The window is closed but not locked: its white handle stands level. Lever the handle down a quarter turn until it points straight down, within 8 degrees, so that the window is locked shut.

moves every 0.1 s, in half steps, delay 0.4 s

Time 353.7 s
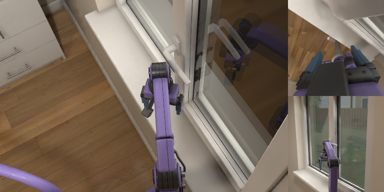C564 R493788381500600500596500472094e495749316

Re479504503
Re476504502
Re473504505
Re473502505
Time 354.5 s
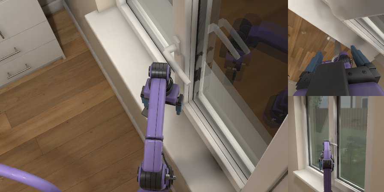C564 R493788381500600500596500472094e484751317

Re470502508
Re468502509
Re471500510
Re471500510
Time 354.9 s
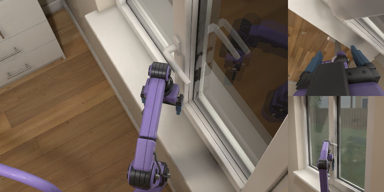C564 R493788381500600500596500472094e477751319

Re469500511
Re470500513
Re470500513
Re472498512
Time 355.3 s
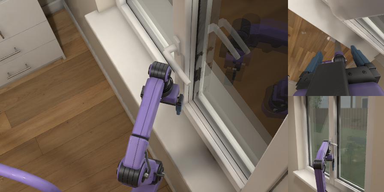C564 R493788381500600500596500472094e472751320

Re473498513
Re473498513
Re474498515
Re474498515
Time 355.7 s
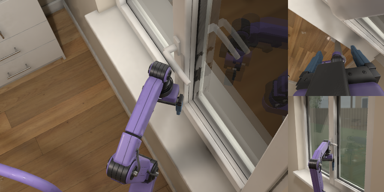C564 R493788381500600500596500472094e464751324

Re476498514
R500500500500500500467e478498513
R499496498500498496500e481498507
R498492497501496490500
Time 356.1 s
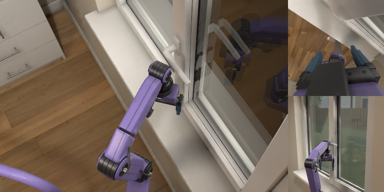C564 R493788381500600500596500472094e460751326

R498482492503494482500
R496472486503490473500
R494464482503486466500
R493458481504484459500
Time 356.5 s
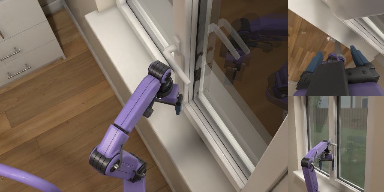C564 R493787381502600500596498473062e454750328

R496454481504484456500
R497452483506484455500
R500452484506482455500
R501450486504482456500
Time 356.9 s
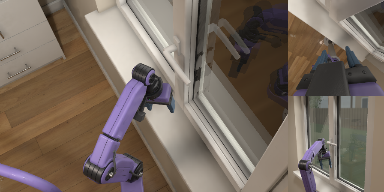C564 R492780378524597504595477481061e450753319

R504450486503482454500
R506450490505482453500
R508448490506484455500
R509446492504484456500
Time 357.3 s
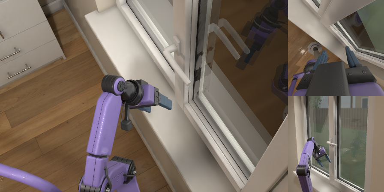C564 R492769374555582513583445492061e448756308

R511446496503482454500
R514446496506482455500
R517446497506484455500
R518446499504484456500
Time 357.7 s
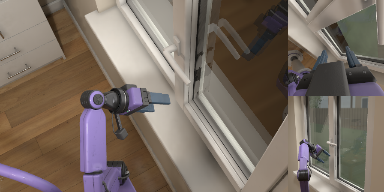C564 R493758372578558525560420499061e450760298

R516450500504484459500e496528470
R514456501504486463500e491528473
R510466501503488470500
R507476500502492480500
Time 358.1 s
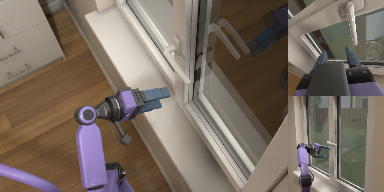C564 R496745371589527538528404502061e453765291

R503488498501496490500
R500496500
hold
hold
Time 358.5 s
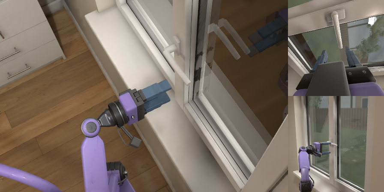C564 R499737371588504547505400501061e453769287

R503500501
R515498505
R529496513
R543496521
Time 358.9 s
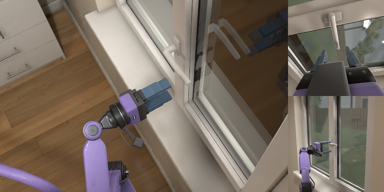C564 R499735371587500549500400500061e453770286

R550494526
R550496526
R545498525
R533500517
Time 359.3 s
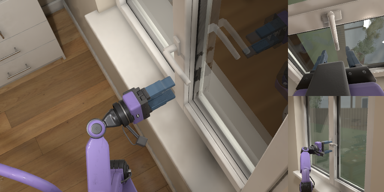C564 R504735373587500548500400500061e453770289

R520500511
R510500506
hold
hold
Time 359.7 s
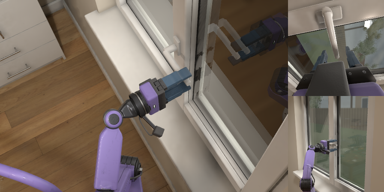C564 R514734379588501548500400500061e453767294

hold
R500500500502500499460
R500500500502500499460
R500500500500500500460
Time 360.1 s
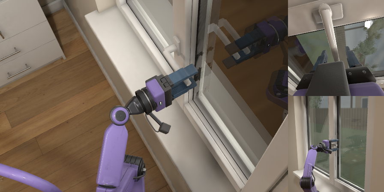C564 R516734380587500548500400500061e454767295

R500500500500500500460
R500500500500500500475
hold
hold
hold
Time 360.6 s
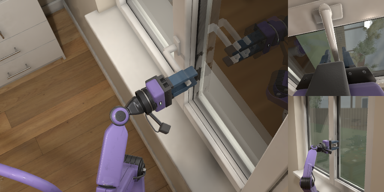C564 R516734380587500549500400500025e453767295

hold
hold
R503504501503500501500
R506510503507500505500
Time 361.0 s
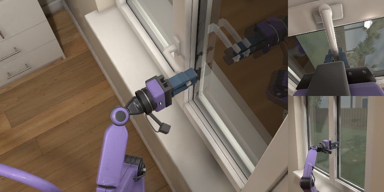C564 R516734380587500549500400500021e453767295

R509522507518500510500
R508538509532502519500
R505554513540502525500
R502560520545500529500
R498562524546498531500
R495562531547498533500
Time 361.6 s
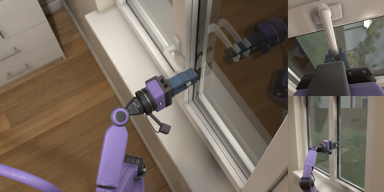C564 R516735380587498549502400492022e452768294

R491560536547498533500
R487556540549496532500
R482552545549496532500
R480546549549496532500
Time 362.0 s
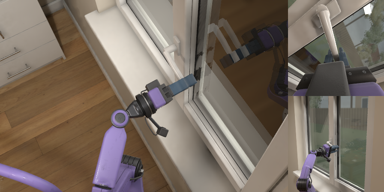C564 R515745382588497547519410460022e448768294

R476540551548494530500
R475532552547494528500
R473526553546494527500
R473520553544494523500
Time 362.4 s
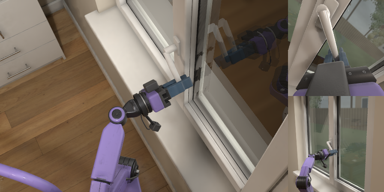C564 R512753387589499546535436432022e449764297

R475514549538494522500
R476510546534494519500
R479506543531494517500
R481502539527494514500
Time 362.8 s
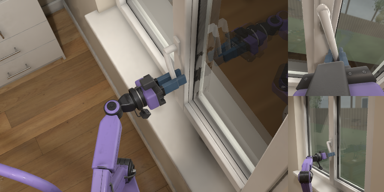C564 R509758394589500546543465417022e452760301

R484500532520494511500
R487500526513494506500
R490500522509494504500
hold
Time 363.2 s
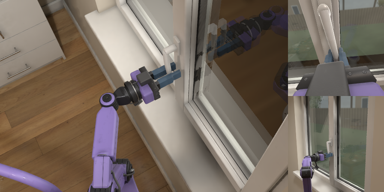C564 R505760401589500546546495411021e454756308

hold
hold
R495500512502494499540
R497500506498494497500
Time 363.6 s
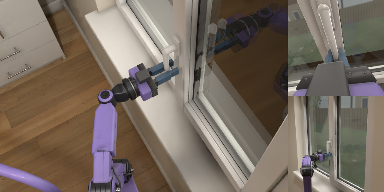C564 R504760403589500546546502411021e454755309

R498500504498496497500
R497500499499498498500
R487500494
R473500486
R450500474
